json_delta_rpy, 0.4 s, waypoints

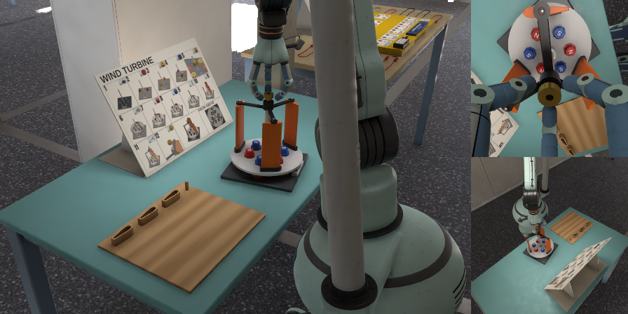R 270 -253 228, 0 0 -100, -52 86 0, 34, tips 0 -25 147, 22 13 146, -22 13 146. Base. Camera -242 794 713, 44 -75 -50, -86 -50 0

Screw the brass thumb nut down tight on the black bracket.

{"arm": {"rotation": {"roll": -0.2, "pitch": -0.1, "yaw": 0.2}, "grip": 0.19, "thumb": {"thumb_x": 0.0, "thumb_y": 5.0, "thumb_z": 0.0}, "index": {"index_x": -4.0, "index_y": -2.0, "index_z": 0.0}, "middle": {"middle_x": 4.0, "middle_y": -2.0, "middle_z": 0.0}}, "base": {"forward": -0.1, "left": 0.0, "turn_left": 0.0}}
